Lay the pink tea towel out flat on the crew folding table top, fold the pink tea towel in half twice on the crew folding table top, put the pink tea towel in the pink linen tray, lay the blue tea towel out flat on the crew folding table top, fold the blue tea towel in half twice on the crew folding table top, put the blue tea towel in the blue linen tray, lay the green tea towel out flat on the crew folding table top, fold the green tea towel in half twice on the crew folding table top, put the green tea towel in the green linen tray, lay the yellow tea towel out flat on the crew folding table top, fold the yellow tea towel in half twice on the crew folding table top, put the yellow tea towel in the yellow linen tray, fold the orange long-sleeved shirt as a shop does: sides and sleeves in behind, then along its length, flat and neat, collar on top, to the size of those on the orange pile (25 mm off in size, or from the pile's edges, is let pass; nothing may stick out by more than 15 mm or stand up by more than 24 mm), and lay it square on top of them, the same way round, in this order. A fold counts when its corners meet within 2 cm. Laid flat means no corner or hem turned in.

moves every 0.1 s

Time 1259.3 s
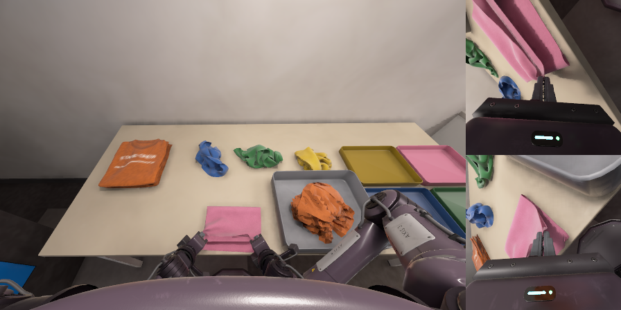C550 R522678295488576564550560438003e589594287 L467678298517575564433556452002e382598242 E500550

R503501500506503500500e497512492 L496502501505497499500
L496502501503498500500
hold
hold
hold
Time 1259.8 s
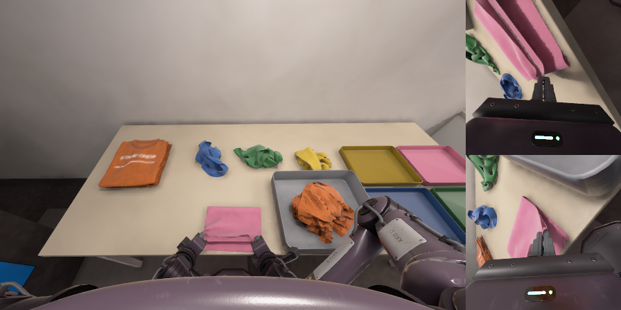C550 R523678295489574566549562439003e586598285 L468678298517573567434558453002e384599241 E500550

R502502500500501499500 L496503500500500502500
R501504498498500498500e516495493 L496505498498501503500
R501507496495498496500e524493488 L496507496496502504500
R501509494493497495500e528492484 L496510494494504506500
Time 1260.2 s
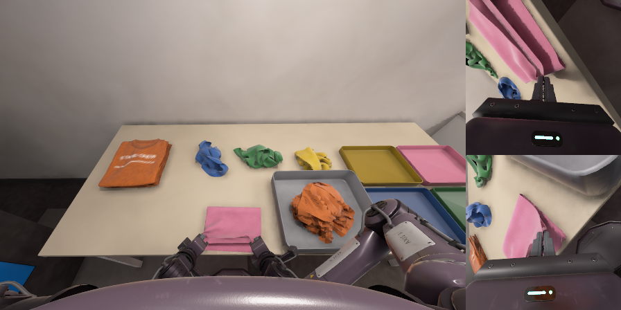C550 R522680294490578562553557437003e590597283 L468679296515576563430553452002e384599241 E500550

R501510493492497494500e529493480 L496512492492504507500
R501510492492497494500e527494477 L496511492492504506500
R502508494494497496500e523495480 L497508495495503505500
R502505497497498497500e518496484 L496505498497502503500
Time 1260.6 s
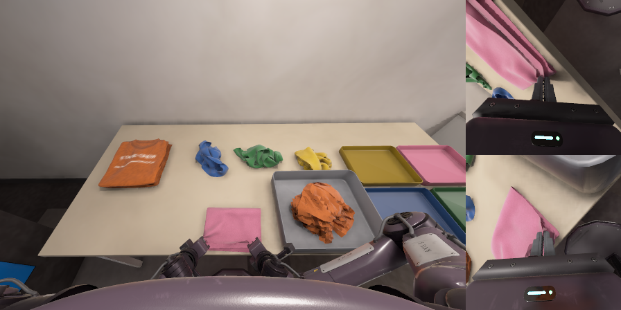C550 R522683291492584554560547435003e597597276 L468683293513583554424543452002e383599242 E500550

L496503500
R502501500
R502501500500501499500
hold
hold
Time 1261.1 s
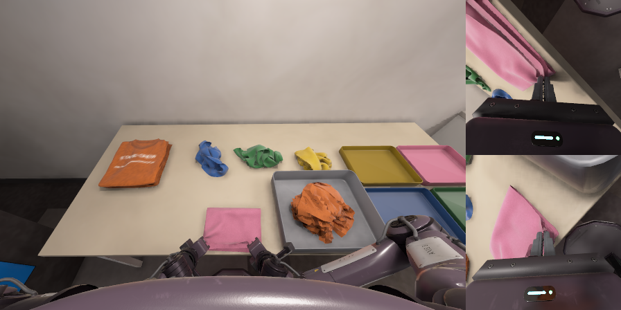C550 R522683291492585553560546435003e598598274 L467683293513584553423543452002e383598243 E500550

R503502499 L496502500
R503502497 L495502499
R503502496 L495501497
R503502496500501499514e507498494 L494501497500499501514
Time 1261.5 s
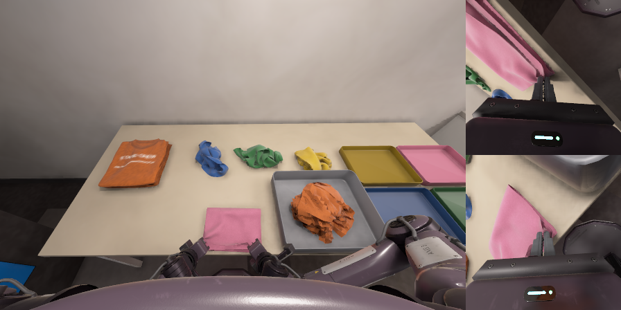C550 R522683290492585553560546435003e598598274 L467683292513584553423543452002e383598242 E500550

R503502497500501499507e508498493 L494502498500499501507
Re508496495 L495502499
hold
hold
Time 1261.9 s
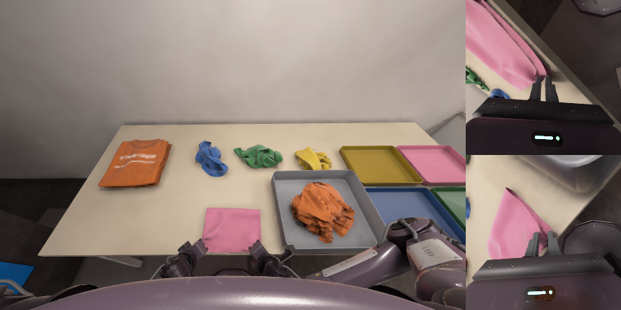C550 R523683289493585553560546435017e599598273 L466683291512584553423542451008e382598242 E500550

hold
R499500500501500500497
hold
R499501499500500500505
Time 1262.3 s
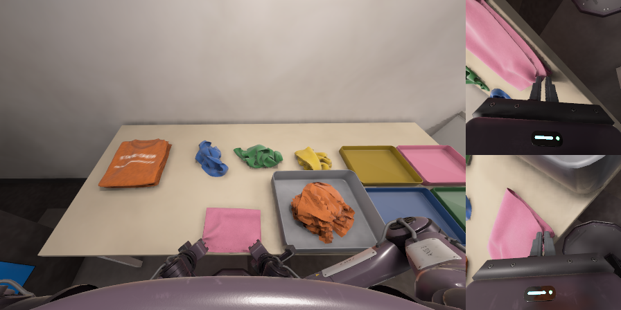C550 R523683289493584553560546435004e598598273 L466683291512584553423542451007e383598242 E500550

hold
hold
hold
hold
